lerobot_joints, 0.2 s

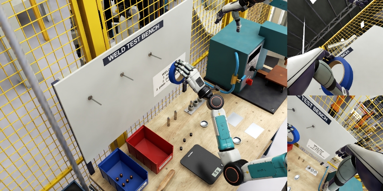R joints 124 31 -90 72 -92 87 -138, 601 -142 1597, 0 0 -100, 100 0 0, 93, tips 15 -10 122, 21 103 119, 4 105 123, -13 105 119, -28 101 98. L joints 34 14 -26 103 -51 -32 64, 673 111 1444, 98 0 -19, -19 0 -98, 93, tips 16 13 121, 21 -102 120, 4 -105 123, -12 -103 119, -28 -97 101. Torso joints 680. Camera 63 929 2334, 51 -47 -72, -73 -68 -7
{"right_j1.pos": 123.6, "right_j2.pos": 30.7, "right_j3.pos": -90.4, "right_j4.pos": 72.4, "right_j5.pos": -92.2, "right_j6.pos": 87.0, "right_j7.pos": -138.1, "right_grip.pos": 100, "right_thumb_x.pos": 14.8, "right_thumb_y.pos": -9.7, "right_thumb_z.pos": 122.0, "right_index_x.pos": 21.3, "right_index_y.pos": 103.4, "right_index_z.pos": 119.1, "right_middle_x.pos": 3.9, "right_middle_y.pos": 105.1, "right_middle_z.pos": 122.9, "right_ring_x.pos": -12.6, "right_ring_y.pos": 105.4, "right_ring_z.pos": 119.5, "right_little_x.pos": -28.4, "right_little_y.pos": 101.5, "right_little_z.pos": 98.4, "left_j1.pos": 34.1, "left_j2.pos": 14.5, "left_j3.pos": -26.0, "left_j4.pos": 102.8, "left_j5.pos": -50.6, "left_j6.pos": -31.7, "left_j7.pos": 64.2, "left_grip.pos": 100, "left_thumb_x.pos": 15.6, "left_thumb_y.pos": 12.6, "left_thumb_z.pos": 121.1, "left_index_x.pos": 21.3, "left_index_y.pos": -101.5, "left_index_z.pos": 119.5, "left_middle_x.pos": 3.7, "left_middle_y.pos": -104.9, "left_middle_z.pos": 122.6, "left_ring_x.pos": -12.3, "left_ring_y.pos": -102.6, "left_ring_z.pos": 119.5, "left_little_x.pos": -28.3, "left_little_y.pos": -96.7, "left_little_z.pos": 100.8, "t1.pos": 680.3}

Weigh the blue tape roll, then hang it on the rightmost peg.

{"right_j1.pos": 123.6, "right_j2.pos": 30.6, "right_j3.pos": -90.4, "right_j4.pos": 72.3, "right_j5.pos": -92.2, "right_j6.pos": 87.1, "right_j7.pos": -138.1, "right_grip.pos": 100, "right_thumb_x.pos": 14.8, "right_thumb_y.pos": -9.7, "right_thumb_z.pos": 122.0, "right_index_x.pos": 21.3, "right_index_y.pos": 103.4, "right_index_z.pos": 119.1, "right_middle_x.pos": 3.9, "right_middle_y.pos": 105.1, "right_middle_z.pos": 122.9, "right_ring_x.pos": -12.6, "right_ring_y.pos": 105.3, "right_ring_z.pos": 119.5, "right_little_x.pos": -28.4, "right_little_y.pos": 101.5, "right_little_z.pos": 98.4, "left_j1.pos": 38.2, "left_j2.pos": 11.9, "left_j3.pos": -25.6, "left_j4.pos": 93.3, "left_j5.pos": -63.4, "left_j6.pos": -26.8, "left_j7.pos": 76.7, "left_grip.pos": 92, "left_thumb_x.pos": 12.6, "left_thumb_y.pos": -10.4, "left_thumb_z.pos": 122.1, "left_index_x.pos": 18.5, "left_index_y.pos": -81.9, "left_index_z.pos": 122.6, "left_middle_x.pos": 5.7, "left_middle_y.pos": -94.2, "left_middle_z.pos": 123.7, "left_ring_x.pos": -11.1, "left_ring_y.pos": -95.2, "left_ring_z.pos": 121.3, "left_little_x.pos": -28.3, "left_little_y.pos": -97.1, "left_little_z.pos": 100.8, "t1.pos": 679.8}
